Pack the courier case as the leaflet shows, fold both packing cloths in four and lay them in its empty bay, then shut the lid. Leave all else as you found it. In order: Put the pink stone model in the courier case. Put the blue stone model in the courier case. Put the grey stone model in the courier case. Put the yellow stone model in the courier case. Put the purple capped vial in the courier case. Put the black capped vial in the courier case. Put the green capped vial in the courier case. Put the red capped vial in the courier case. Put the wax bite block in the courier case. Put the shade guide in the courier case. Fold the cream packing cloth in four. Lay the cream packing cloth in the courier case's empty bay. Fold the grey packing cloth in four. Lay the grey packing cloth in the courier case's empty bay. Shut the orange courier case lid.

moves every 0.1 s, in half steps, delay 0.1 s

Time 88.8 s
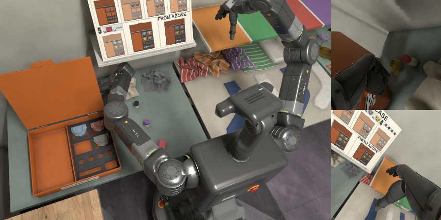C559 R568648435500600499465501594096t515488623i521606624m504606625r487607622l472604602e637650407 L430761418479588457597526504000t521456580i517453624m506457574r490460567l478461560e465705362

Lt496530543i498454502
Lt495553535i499452497l501500500
Lt496548518i500466495
Lt498530502
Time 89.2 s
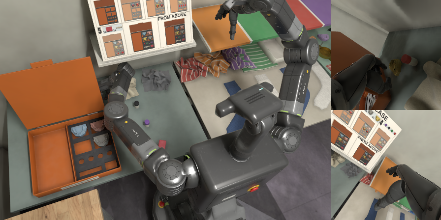C559 R568648435500600499465501594096t515488623i521606624m504606625r487607622l472604602e637650407 L430761418478588457596526504032t517480622i515411628m506457574r490460567l478461560e465705362

Lt499512498
hold
L500498498t500498501i500503501
L488500495500498500500t500496501
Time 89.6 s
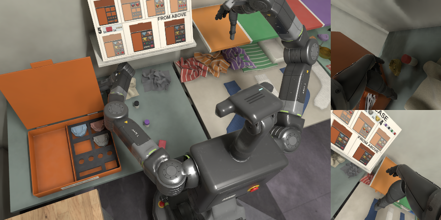C559 R568648435500600499465501594096t515488623i521606624m504606625r487607622l472604602e637650407 L430761418479588457596526504071t515511623i515395624m506457574r490460566l478461560e465705362

L476502494502496498500t500488503i500511503m500500498r500499498l501500498
L470504494502496496500t500498501i500503501m501500500r500500499l501500500
L470504494502496498500t500501500i500499500m500500501
L470504494502496498500i500496499m500500501r500500501
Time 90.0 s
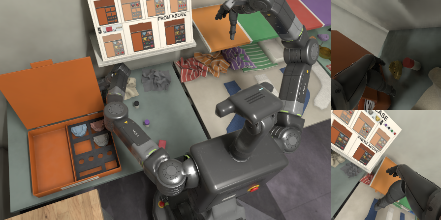C559 R568648435500600499465501594096t515488623i521606624m504606625r487607622l472604602e637650407 L425762417481588457597524507060t515504625i515402626m506457573r490460565l479461559e465705362

L472504494502496498500
L476504494
L480508495
L484510497
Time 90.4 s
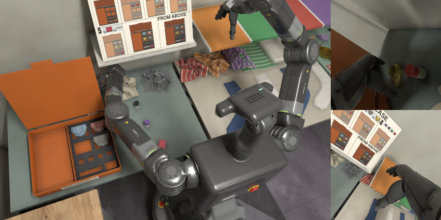C559 R568648435500600499465501594096t515488623i521606624m504606625r487607622l472604602e637650407 L420763417483589457597523510065t515508624i515399625m506456574r490460566l479461560e466706362

L486512497500500500500
L492506499
hold
hold
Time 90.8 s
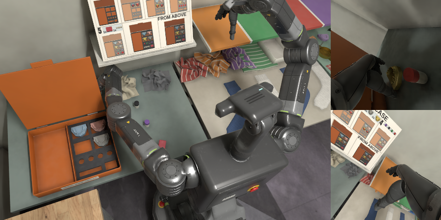C559 R568649435500600499465501594096t515488623i521606624m504606625r487607622l472604602e637650407 L417766417483589457597523510065t515508624i515399625m506456574r490460566l479461560e468708363

hold
L500500498502500496500
L500502500503498492500
L498504500503498490500
L500506500503498488500
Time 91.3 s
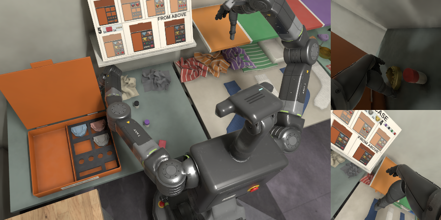C559 R568648435500600499465501594096t515488623i521606624m504606625r487607622l472604602e637650407 L417766417486590458597520510065t515508624i515399625m506456574r490460566l479461560e468708364

L500506498503498488500
L500504498503498490500
L500506498503498490500
L500508500503498492500
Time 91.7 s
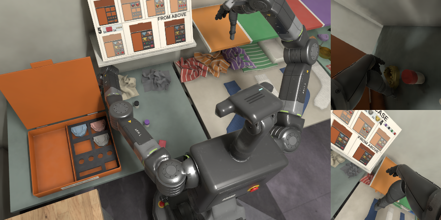C559 R568649435500600499465501594096t515488623i521606624m504606625r487607622l472604602e637650407 L417768417494591459599512512065t515508624i515399625m506456574r490460566l479461560e470708365

L500508500503500492500
L502508498503500492500
hold
hold
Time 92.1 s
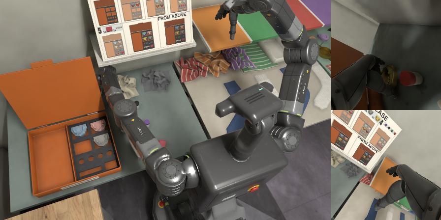C559 R568649435500600499465501594096t515488623i521606624m504606625r487607622l472604602e637650407 L417770418500592461599505513065t515508624i515399625m506456574r490460566l479461560e474709368

hold
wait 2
L502500496
hold
L502500496
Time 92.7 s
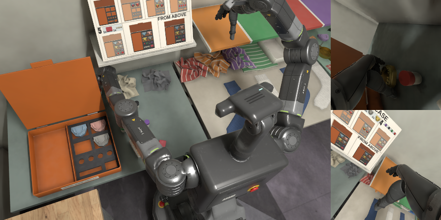C559 R568648435500600499465501594096t515488623i521606624m504606625r487607622l472604602e637650407 L417771418501592461599505513065t515508624i515399625m506456574r490460566l479461560e475709368

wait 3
Lt500496500i500504500
hold
Lt500496500i500504500
Lt500496500i500504500
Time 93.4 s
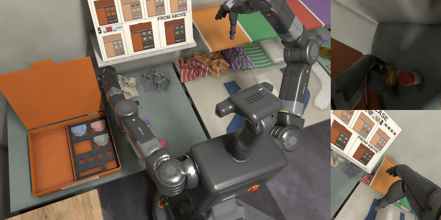C559 R568648435500600499465501594096t515488623i521606624m504606625r487607622l472604602e637650407 L417771418501592461599505513060t515504625i515403626m506456574r490460566l479461560e475710368

Lt500496500i500505500
Lt500496500i500505500
Lt500496500i500505500
Lt500496500i500505500
Lt500496500i500505500
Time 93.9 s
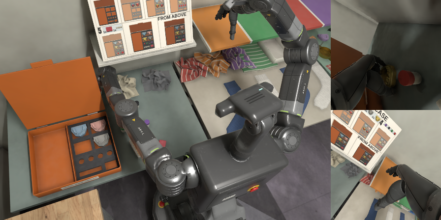C559 R568648435500600499465501594096t515488623i521606624m504606625r487607622l472604602e637650407 L417771418501592461599505513051t515499625i515409625m506456574r490460566l479461560e475710368

Lt500496500i500505500
hold
Lt500487500i501514500m500500498r500500498l500500498
Lt501477499i502523498m500500497r500500497l500500497
Lt501473498i502526497m500500497l501500497
Lt501472497i502527496m500500497r500500497l501500497
Lt501472497m500500497r500500497
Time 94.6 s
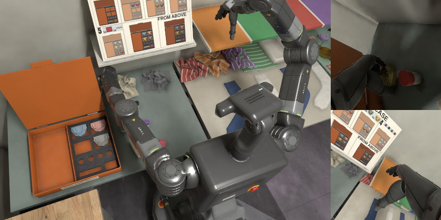C559 R568648435500600499465501594096t515488623i521606624m504606625r487607622l472604602e637650407 L417771418501592461599505513044t515495625i516414625m506456571r490460563l479461557e475710368

Lm500500497l500500498
Lt502472497m500500497r500500497l500500498
hold
L502494496m500500497r500499497l500499498
L504490496
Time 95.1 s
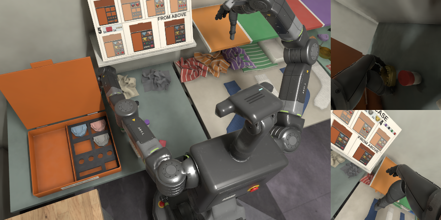C559 R568648435500600499465501594096t515488623i521606624m504606625r487607622l472604602e637650407 L417771418501592461599505513044t515495625i516414625m506456567r490460560l479461554e475710368

L506486498m500500497r500499498l500499498
L508486499
L508486497
L506484496m500499499r500499499l500499499
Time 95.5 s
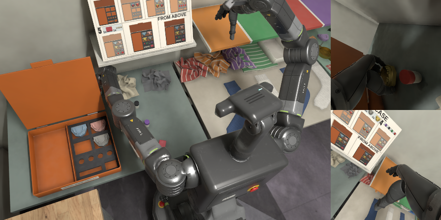C559 R568648435500600499465501594096t515488623i521606624m504606625r487607622l472604602e637650407 L418770418501592461599505513044t515495625i516414625m506456564r490459558l478460552e472709367

hold
L502492496
Lr499499499
hold
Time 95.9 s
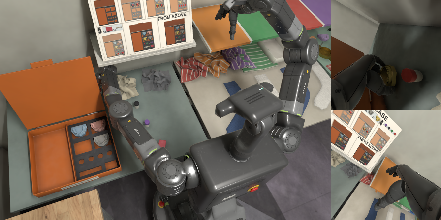C559 R568648435500600499465501594096t515488623i521606624m504606625r487607622l472604602e637650407 L418768418501592461599505513045t515495625i516414625m506455563r490458557l478459551e470708365

hold
L516488501500504500500
L530480504500506500500e477482486
L534476504500508500500
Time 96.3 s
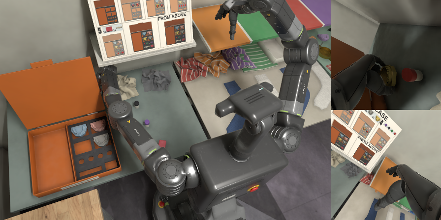C559 R568649435500600499465501594096t515488623i521606624m504606625r487607622l472604602e637650407 L419767418500592461599505512045t515495625i516414625m506455563r490458556l478459551e469707364

L534480502500508500500
L534480502500510500500
L538482501500512498500
L540486501500518498500
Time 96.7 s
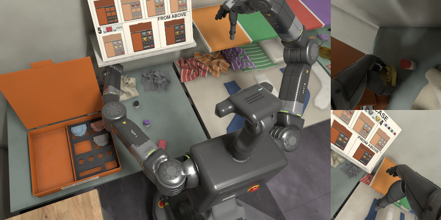C559 R568648435500600499465501594096t515488623i521606624m504606625r487607622l472604602e637650407 L426763419497592461600505505045t515495625i516414625m506455563r490458556l478459551e463704361

L546488501500526500500
L548490499500528500500
L548492497500528500500
L546492495500530500500
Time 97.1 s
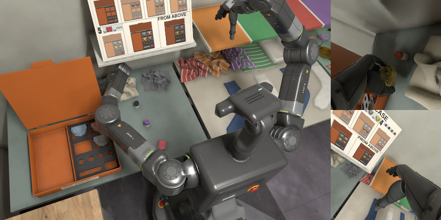C559 R568648435500600499465501594096t515488623i521606624m504606625r487607622l472604602e637650407 L435761420491592462599505488044t515495625i516414625m506455563r490458556l478459551e458702356

L547490493500530500500
L541492491500532498500
L537494488500534498500e480488477
L533494486500536500500
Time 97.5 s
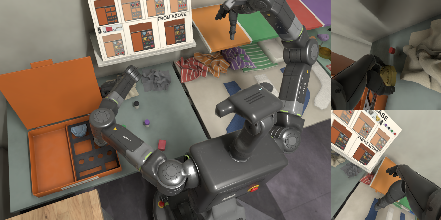C559 R568649435500600499465501594096t515488623i521606624m504606625r487607622l472604602e637650407 L444760419483592466594505466044t515495625i516414625m506455563r490458556l478459551e454701351

L531492486500534500500
L529492484498534500500
L529492484498536500500
L531494482500536498500
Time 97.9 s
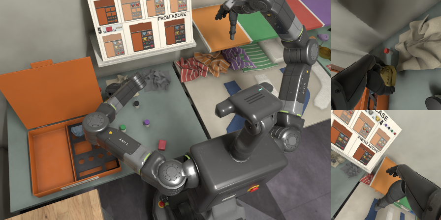C559 R568648435500600499465501594096t515488623i521606624m504606625r487607622l472604602e637650407 L451759416474592471582505443044t515495625i516414625m506455563r490458556l478459551e449699345

L529494482500534498500
L529494482500534500500
L529492482500536500500e484488471
L529492482500536500500
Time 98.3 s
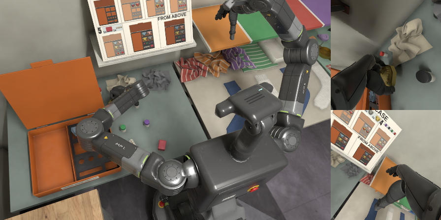C559 R568648435500600499465501594096t515488623i521606624m504606625r487607622l472604602e637650407 L457758413468592478564505424044t515495625i516414625m506455563r490458556l478459551e445698338

L527492482500534500500t503472497
L527496480500534500500
L527496482500536500500
L521496485500536500500
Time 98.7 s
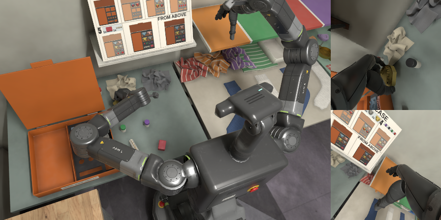C559 R568648435500600499465501594096t515488623i521606624m504606625r487607622l472604602e636650407 L462758409463592487542505410044t516495625i516414625m506455563r490458556l478459551e442697331

L515498489500532498500
L509498493500520498500
hold
hold
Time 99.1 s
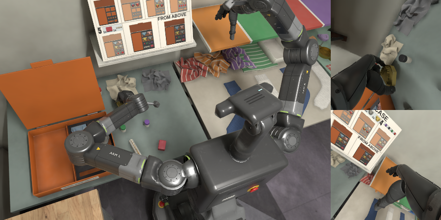C559 R568648435500600499465501594096t515488623i521606624m504606625r487607622l472604602e636650407 L465758407462592496522505402044t517495625i515414625m506455563r490458556l478459551e440697325

L502496500
hold
hold
L506498494500514500500
L513498491500530500500e492492471
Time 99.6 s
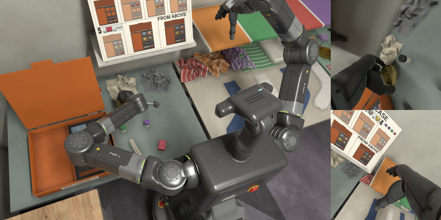C559 R568649435500600499465501594096t515488623i521606624m504606625r487607622l472604602e636650407 L466758408462592496521504402044t517495625i515414625m506455563r490458556l478459551e440697325

L515498489502536500500t500472497e492490467
L515496489502536500500
L513498489500536500500
L513496489500536500500
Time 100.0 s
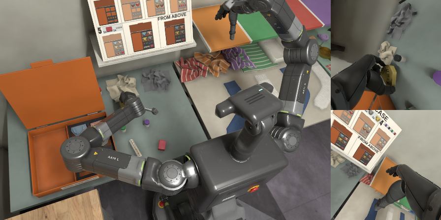C559 R568649435500600499465501594096t515488623i521606624m504606625r487607622l472604602e637650407 L468758406462592506497505400044t516495625i515414625m506455563r490458556l478459551e438695318

L513498489500536500500
L513498489500534500500
L511498489500534500500
L513496489500536500500
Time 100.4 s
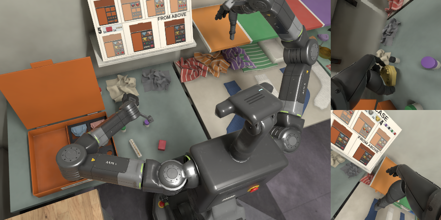C559 R568649435500600499465501594096t515488623i521606624m504606625r487607622l472604602e637650407 L471758404464592515471504404044t516495625i515414625m506455563r490458556l478459551e437695311

L511496489500536500500
L511498491500536498500
L511500491500536498500
L511498491500536500500
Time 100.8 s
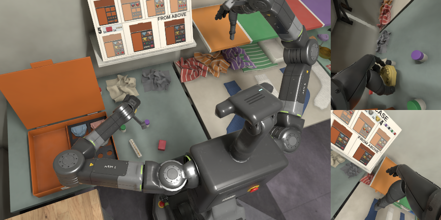C559 R568648435500600499465501594096t515488623i521606624m504606625r487607622l472604602e636650407 L473758402470592524447504415044t516495625i515414625m506455563r490458556l478459551e436694306

L511500491500536500500e500488494
L511502493500534500500e500484500
L508508495502530500500e500496500
L508516495500526500500e500504504
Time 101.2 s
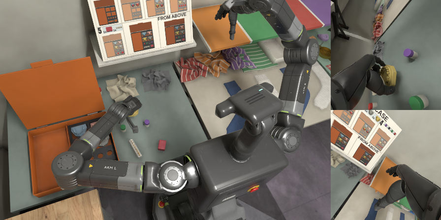C559 R568648435500600499465501594096t515488623i521606624m504606625r487607622l472604602e637650407 L475759401477592531427505431044t516495625i515414625m506455563r490458556l478459551e436691304

L506522494500524500500
L504526496500524500500
L502528498500522502500
L500526500500518502500
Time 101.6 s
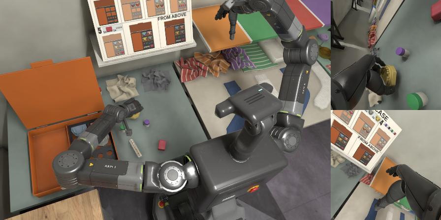C559 R568649435500600499465501594096t515488623i521606624m504606625r487607622l472604602e636650407 L476764401483592535416505446044t516495625i515414625m506455563r490458556l478459551e436693306

L502520500500512500500
L502516498
L502512498
L502510498
